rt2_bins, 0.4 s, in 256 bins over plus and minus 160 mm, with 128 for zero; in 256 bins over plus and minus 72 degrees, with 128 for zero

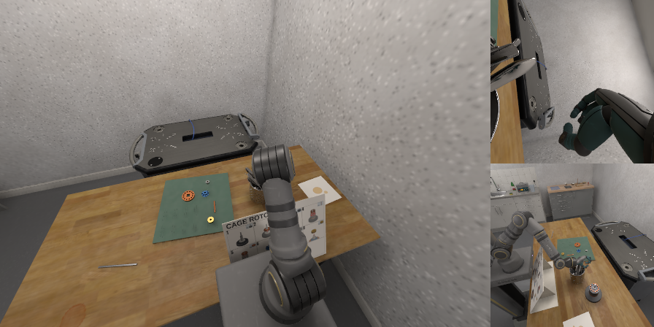R 593 -160 224, 64 -33 -69, 75 45 48, 5, tips 15 27 91, 15 52 91, 5 36 62. Base. Camera 17 134 817, 67 -21 -71, -30 -95 0

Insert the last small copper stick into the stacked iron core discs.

0 120 160 134 149 126 107 239 128 128 128 128 128 128 128 128 128 128 128 128
